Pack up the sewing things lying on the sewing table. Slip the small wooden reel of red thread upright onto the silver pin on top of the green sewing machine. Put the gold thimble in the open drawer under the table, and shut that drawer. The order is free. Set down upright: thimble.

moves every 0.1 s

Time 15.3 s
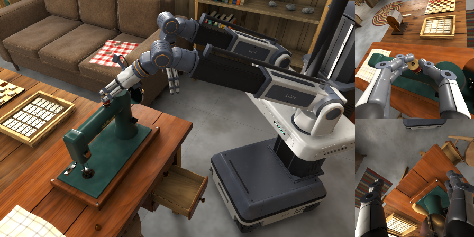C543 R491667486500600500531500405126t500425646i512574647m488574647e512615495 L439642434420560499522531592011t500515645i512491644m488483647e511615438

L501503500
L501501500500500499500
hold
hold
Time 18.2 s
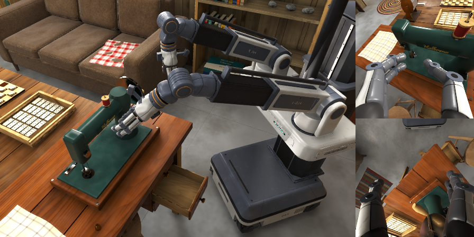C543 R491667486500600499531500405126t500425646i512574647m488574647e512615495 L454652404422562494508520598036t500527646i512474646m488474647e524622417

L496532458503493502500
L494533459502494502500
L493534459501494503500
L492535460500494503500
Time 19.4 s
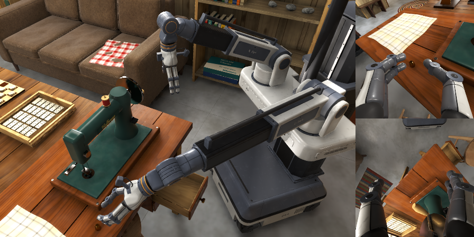C543 R491667486500600500531500405126t500425646i512574647m488574647e512615495 L442694357417551478486520597036t500527646i512474646m488474647e515664383

L499507491499499501500
L499503496
L500501499
hold
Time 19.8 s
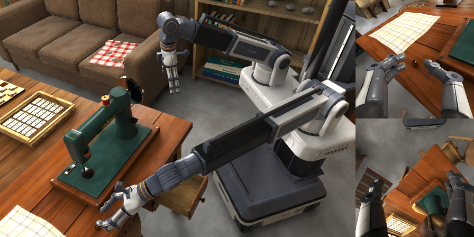C543 R491667486500600500531500405126t500425646i512574647m488574647e512615495 L441697354417550477485521597036t500527646i512474646m488474647e514666381

L501498500
hold
hold
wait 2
L496501499
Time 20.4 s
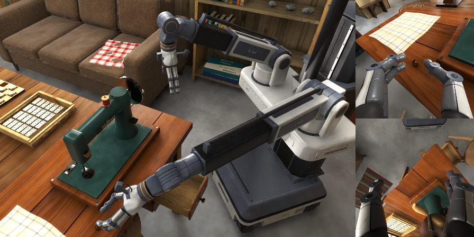C543 R491667486500600500531500405126t500425646i512574647m488574647e512615495 L441697354417550477485521597036t500527646i512474646m488474647e514666381

L492505497
L489510496
L490513496
L493513498
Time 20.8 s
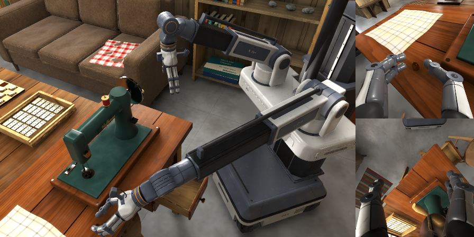C543 R491667486500600500531500405126t500425646i512574647m488574647e512615495 L437703352417550477485521597036t500527646i512474646m488474647e510670379

L497510500
L500505500
L501500500
hold
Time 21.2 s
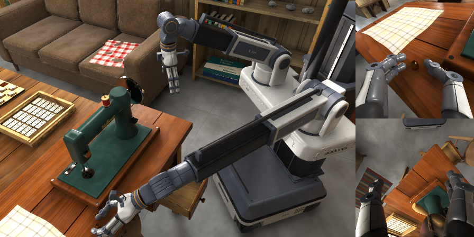C543 R491667486500600500531500405126t500425646i512574647m488574647e512615495 L436705352417550477485521597036t500527646i512474646m488474647e509673379

Lt500495500i500504500m500505500
Lt500488500i500512500m500513500
Lt500488500
Lt500489500i500512500m500511500
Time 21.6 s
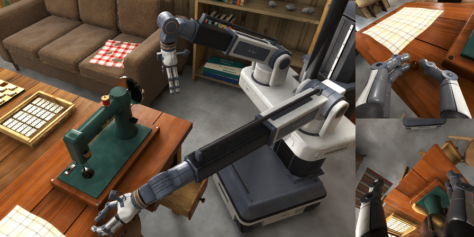C543 R491667486500600500531500405126t500425646i512574647m488574647e512615495 L436705352417550477485521597019t500518646i512482647m488483647e509673379

Lt500496499i500502499m500503499
Lt500497500i500503500m500503500
Lt500497499m500503499
Lt500494498i500504499m500506498
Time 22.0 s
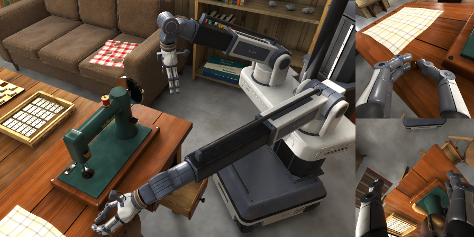C543 R491667486500600500531500405126t500425646i512574647m488574647e512615495 L436705352417550477485521597010t500513646i512487647m488486647e509673379

L501497501t500493497i500504498m500507497
L502493501i500504498m500508497
L504487501
L505482502
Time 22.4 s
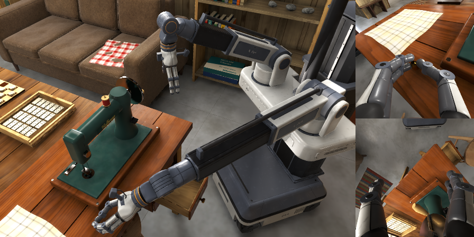C543 R491667486500600500531500405126t500425646i512574647m488574647e512615495 L437702353417550477485521597006t500512645i512491645m488486647e510671379

L506480502i500501500
L505483502
L504487501
L503492501
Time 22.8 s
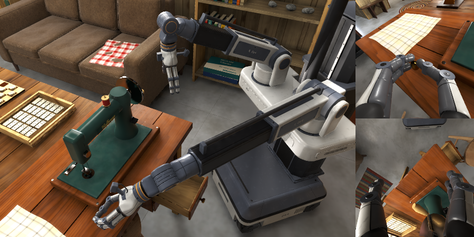C543 R491667486500600500531500405126t500425646i512574647m488574647e512615495 L439696353417550477485521597006t500512645i512492645m488486647e512666380

L502495500
hold
L501497501
hold
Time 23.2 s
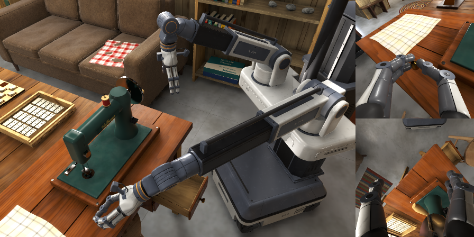C543 R491667486500600500531500405126t500425646i512574647m488574647e512615495 L439695353417550477485521597006t500512645i512492645m488486647e512665380

hold
hold
L508498502
L517499505501501499500
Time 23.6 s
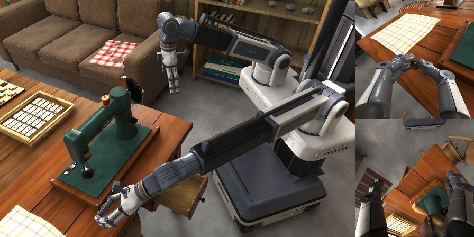C543 R491667486500600500531500405126t500425646i512574647m488574647e512615495 L441695354417551477486521597006t500512645i512492645m488486647e513665380

L528499510502502498500
L537500513502502498500
L545502516502503497500
L548504519503503497500
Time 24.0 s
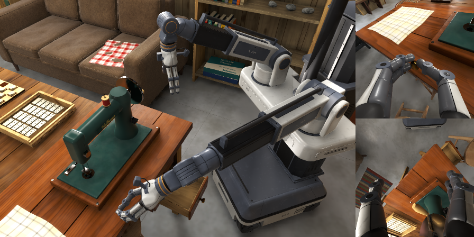C543 R491667486500600500531500405126t500425646i512574647m488574647e512615495 L458697360418554482490518598006t500512645i512492645m488486647e527664384

L548508522502503497500
L546514524501504497500
L541520527501505497500
L535525530501505497500
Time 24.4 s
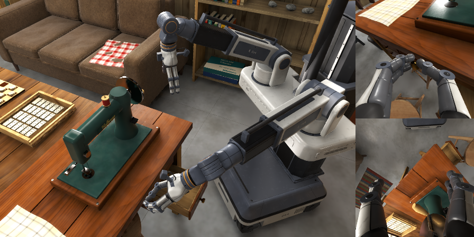C543 R491667486500600500531500405126t500425646i512574647m488574647e512615495 L477704371419558488496516599006t500512645i512492645m488486647e545667391

L529529532501504497500t500496499m500509497
L525532534500504498500
L522534534499505498500
L519535534498505498500
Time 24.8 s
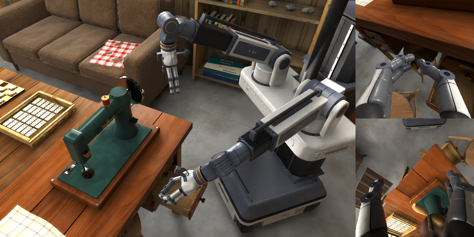C543 R491667486500600500531500405126t500425646i512574647m488574647e512615495 L486717384420560492502517599006t500512645i512492645m488487647e556678402

L516536535498505499500
L514537536498505499500
L512537536498505499500
L511537537498506499500
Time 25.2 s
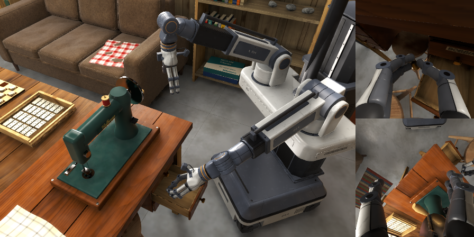C543 R491667486500600500531500405126t500425646i512574647m488574647e512615495 L493736402421561496511521597006t500512645i512492645m488487647e562690414

L510537537497506499500
L508536536496505499500
L507533534497505499500
L505528530498504499500
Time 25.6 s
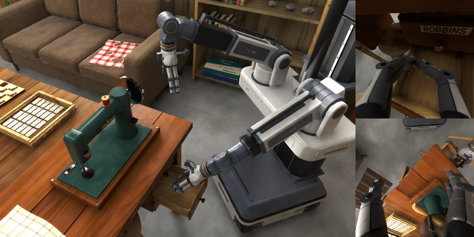C543 R491667486500600500531500405126t500425646i512574647m488574647e512615495 L496752417421561499518525595006t500512645i512492645m488487647e565702424

L504520523498503500500
L502513516499502500500
L502507509499502500500
L501503505
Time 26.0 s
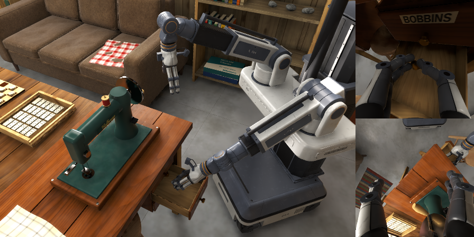C543 R491667486500600500531500405126t500425646i512574647m488574647e512615495 L496757423421561500521527594006t500513645i512492645m488487647e566707430

L501501502
L501500501
hold
hold
L500499500
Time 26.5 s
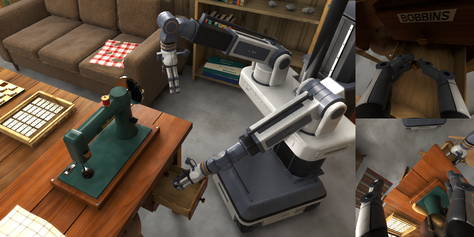C543 R491667486500600500531500405126t500425646i512574647m488574647e512615495 L497758423421561500521527594006t500513645i512492645m488487647e566708430

hold
hold
hold
L496502501
L490507503500501501500
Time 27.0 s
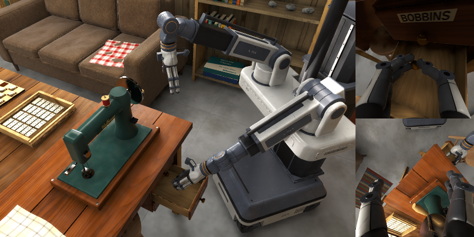C543 R491667486500600500531500405126t500425646i512574647m488574647e512615495 L496758424421561500521527594006t500513645i512492645m488487647e565708430

L483513505500501502500
L479518506500501502500
L481521505
L486521503500501501500
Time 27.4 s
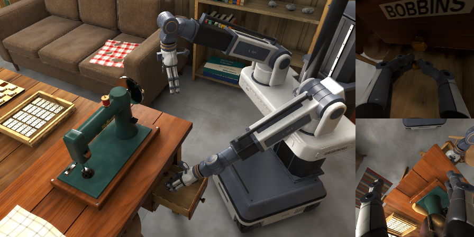C543 R491667486500600500531500405126t500425646i512574647m488574647e512615495 L488766426420560501522527594006t500513645i512492645m488487647e557717431

L491516502
L496511501
L499506500
L500503500
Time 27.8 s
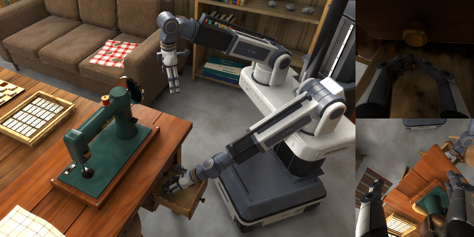C543 R491667486500600500531500405126t500425646i512574647m488574647e512615495 L485772426419559502523528593006t500513645i512492645m488487647e555722430

L500501500
L500500500t500496499m500506498
L500500500t500499499m500502499
Lt500501500i500499500m500499500
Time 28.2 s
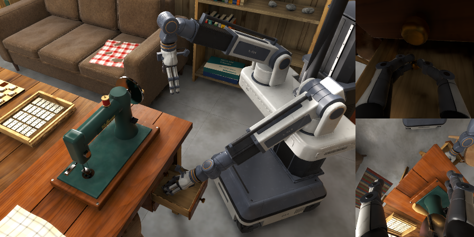C543 R491667486500600500531500405126t500425646i512574647m488574647e512615495 L485773426419559502523528593006t500513646i512492645m488487647e554723430

Lt500502500i500498500m500498500
Lt500504500i500496500m500497500
Lt500505500i500495500m500496500
Lt500510500i500488501m500491500
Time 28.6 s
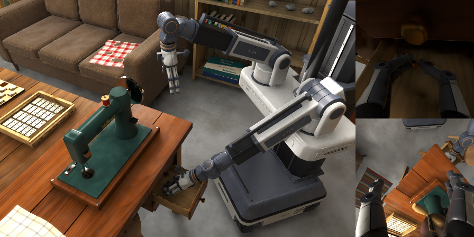C543 R491667486500600500531500405126t500425646i512574647m488574647e512615495 L485773426419559502523528593013t500516645i512489645m488484647e554723430

Lt500509500i500489502
Li500490502
hold
hold
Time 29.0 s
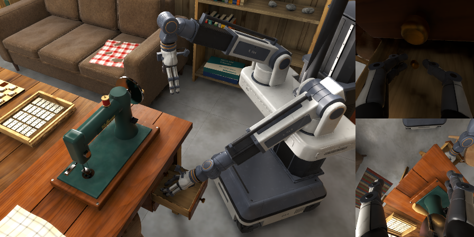C543 R491667486500600500531500405126t500425646i512574647m488574647e512615495 L485773426419559502523528593031t500525646i512478646m488477647e554723430

Lm500500499
hold
hold
L504493500
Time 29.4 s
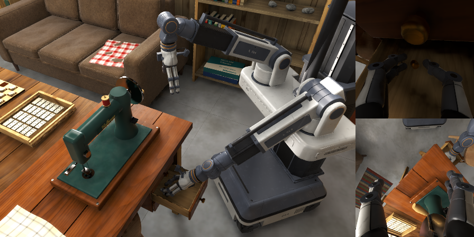C543 R491667486500600500531500405126t500425646i512574647m488574647e512615495 L485773426419559502523528593032t500525646i512477647m488476646e554723430

L509486500
L517478500
L524473498t500503500i500497500m500497500
L530471490502503500500
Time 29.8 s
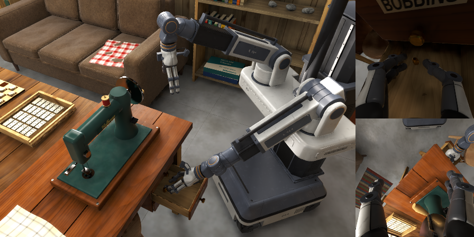C543 R491667486500600500531500405126t500425646i512574647m488574647e512615495 L490766426419559502523528593032t500525646i512477647m488476646e561715431

L534472482504506499500t500504500i500496500m500496500
L536475475505509498500t500502500
L538479471505511498500
L540484470506512497500
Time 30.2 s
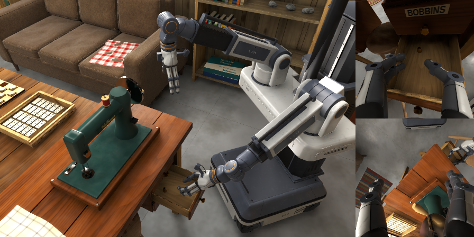C543 R491667486500600499531500405126t500425646i512574647m488574647e512615495 L507754416422560516535521591040t500529646i512473647m488472646e574705417

L542490472507511496500
L542502477507509495500
L541514483507508495500
L533524491507506495500
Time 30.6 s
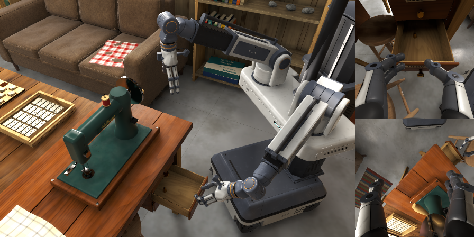C543 R491667486500600499531500405126t500425646i512574647m488574647e512615495 L523753407428562531547511588040t500529646i512472647m488472646e585705402

L522529497505505495500
L513525501503503496500
L507516501502502497500
L504509501
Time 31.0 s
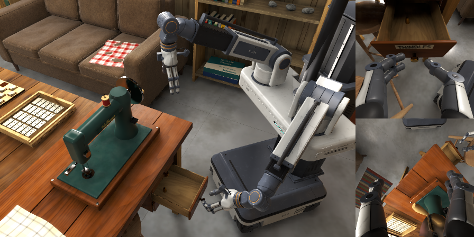C543 R491667486500600500531500405126t500425646i512574647m488574647e512615495 L533765406434564540553501585040t500529646i512472647m488472646e587713398

L502505501501501499500
L501502501
hold
hold
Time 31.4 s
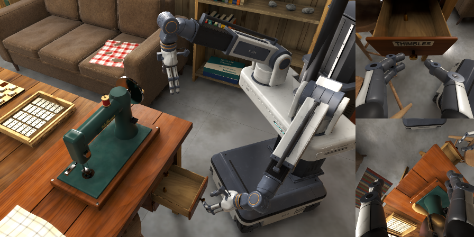C543 R491667486500600500531500405126t500425646i512574647m488574647e512615495 L533767406435564541553500585040t500529646i512472647m488472646e587714397

L495500503
L490501506
L487501507
L484501508
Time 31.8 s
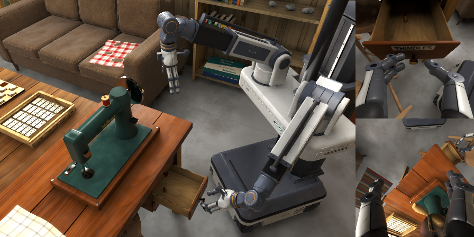C543 R491667486500600500531500405126t500425646i512574647m488574647e512615495 L529767408435564541553500584040t500529646i512472647m488472646e584715398

L479501511
L475500513
L472499515i500499500
L470499516
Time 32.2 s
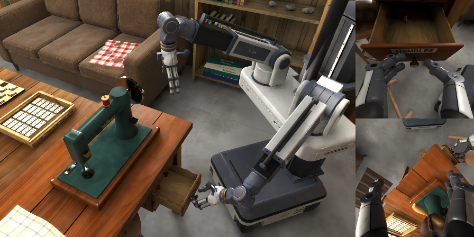C543 R491667486500600500531500405126t500425646i512574647m488574647e512615495 L519768413435564541553500585040t500529646i512473646m488472646e575716402

L469499517
L470499517i500498501
L470499517
L470499516
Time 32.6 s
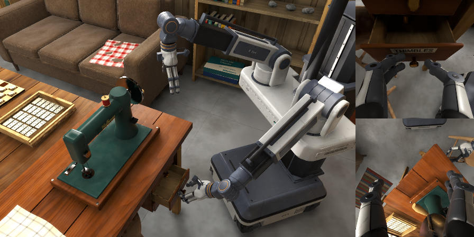C543 R491667486500600500531500405126t500425646i512574647m488574647e512615495 L505768421435564541553500585040t500529646i512472646m488472646e564716407

L470498516
L471498515
L476499513i500498500
L482499510
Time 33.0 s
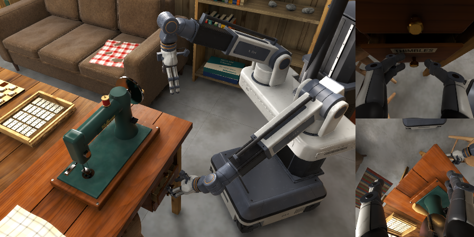C543 R491667486500600500531500405126t500425646i512574647m488574647e512615495 L494768426435564541554500584040t500529646i512472647m488472646e553717412

L487499507
L490498505
L492498504
L493499505
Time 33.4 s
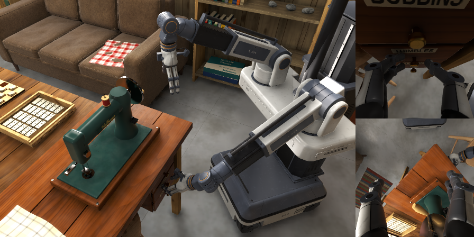C543 R491667486500600500531500405126t500425646i512574647m488574647e512615495 L489768429435564541553500585040t500529646i512472646m488472646e548717413

L496499503i500498501
hold
hold
L502497501t500502500i500494502m500498500
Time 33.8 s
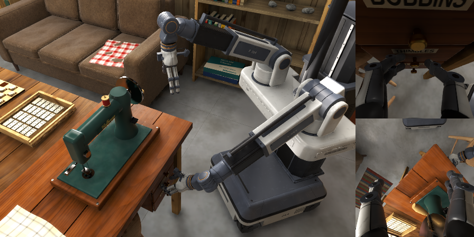C543 R491667486500600500531500405126t500425646i512574647m488574647e512615495 L488768429435564540553500585040t500529646i512473646m488472646e548717414

L507495498t500504500i500491502m500496500
L515493492t500507500i500488501m500493500
L523492488t500504500i500497500m500496500
L526491487t500510500i500493499m500490500
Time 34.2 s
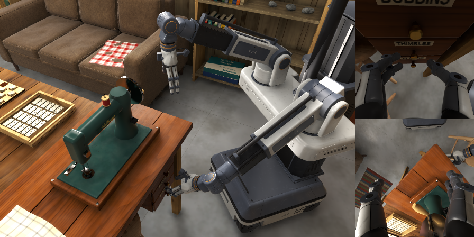C543 R491667486500600500531500405126t500425646i512574647m488574647e512615495 L495765426435564541553500585053t500535646i512463648m488467646e554715411

L525491488t500504500i500499499m500495500
L519493490t500509500i500494499m500491500
L513495494
L506497497
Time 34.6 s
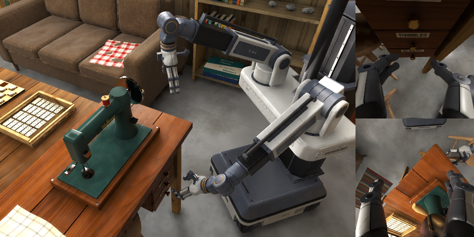C543 R491667486500600500531500405126t500425646i512574647m488574647e512615495 L502763422435564541553500585068t500543646i512458646m488458646e561712409

L502498499t500502500
hold
hold
hold
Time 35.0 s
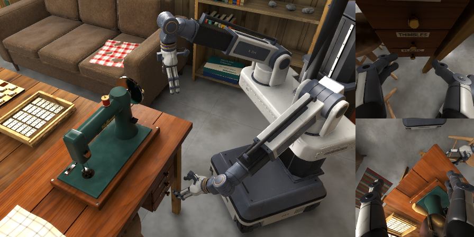C543 R491667486500600500531500405126t500425646i512574647m488574647e512615495 L503763422435564541553500585070t500544646i512458646m488457646e562712408

hold
hold
L501499500
hold
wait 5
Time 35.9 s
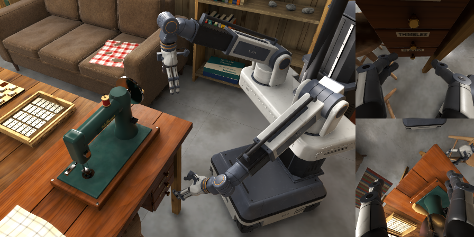C543 R491667486500600500531500405126t500425646i512574647m488574647e512615495 L503763422435564541553500585070t500544646i512458646m488457646e562712408

hold
